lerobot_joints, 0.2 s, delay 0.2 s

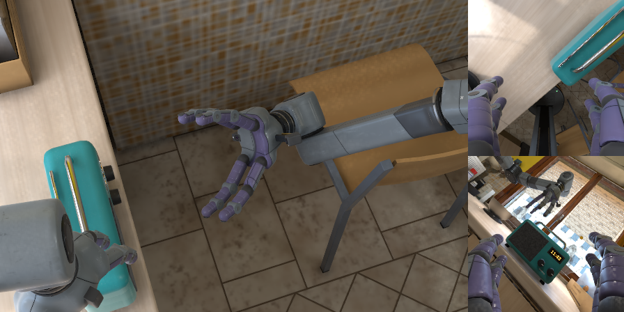R joints 55 74 -102 86 34 83 74, 594 -313 998, 34 86 38, 51 -51 69, 151, tips 22 -87 176, 22 88 176, -22 88 176, -22 -88 176. L joints 91 23 -73 76 -93 107 -37, 620 -3 1126, 0 0 -100, 0 -100 0, 151, tips 22 88 176, 22 -88 176, -22 -88 176, -22 88 176. Torso joints 642. Camera 388 82 1961, 16 -40 -90, -89 -44 4
{"right_j1.pos": 55.2, "right_j2.pos": 73.9, "right_j3.pos": -102.5, "right_j4.pos": 86.3, "right_j5.pos": 34.3, "right_j6.pos": 82.6, "right_j7.pos": 74.2, "right_grip.pos": 100, "right_thumb_x.pos": 22.1, "right_thumb_y.pos": -87.5, "right_thumb_z.pos": 175.8, "right_index_x.pos": 22.1, "right_index_y.pos": 87.7, "right_index_z.pos": 175.6, "right_middle_x.pos": -22.1, "right_middle_y.pos": 87.6, "right_middle_z.pos": 175.6, "right_ring_x.pos": -22.1, "right_ring_y.pos": -87.8, "right_ring_z.pos": 175.5, "left_j1.pos": 91.0, "left_j2.pos": 22.9, "left_j3.pos": -73.0, "left_j4.pos": 76.4, "left_j5.pos": -93.3, "left_j6.pos": 107.1, "left_j7.pos": -36.8, "left_grip.pos": 100, "left_thumb_x.pos": 22.1, "left_thumb_y.pos": 87.6, "left_thumb_z.pos": 175.9, "left_index_x.pos": 22.1, "left_index_y.pos": -87.7, "left_index_z.pos": 175.8, "left_middle_x.pos": -22.1, "left_middle_y.pos": -87.7, "left_middle_z.pos": 175.8, "left_ring_x.pos": -22.1, "left_ring_y.pos": 87.7, "left_ring_z.pos": 175.8, "t1.pos": 642.3}

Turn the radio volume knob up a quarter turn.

{"done": true}
